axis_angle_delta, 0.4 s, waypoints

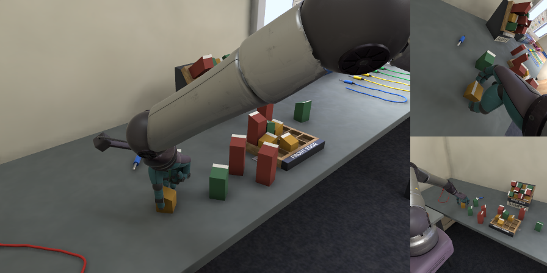R 605 269 42, 0 0 -100, 63 -78 0, 59, tips 15 10 124, 24 84 125, 6 83 126, -10 40 66, -21 39 60. Base. Camera 96 614 502, 65 -60 -46, -67 -74 0

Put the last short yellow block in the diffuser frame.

position: 0.0 0.0 -0.5; rotation: 0.84 -0.52 -0.13 0.1; gripper: 4.4; thumb: 0.0 1.3 0.0; index: 0.0 -1.2 0.0; middle: 0.0 -1.2 0.0; ring: 0.0 0.0 0.0; little: 0.0 0.0 -0.1
base: 0.0 0.0 0.0
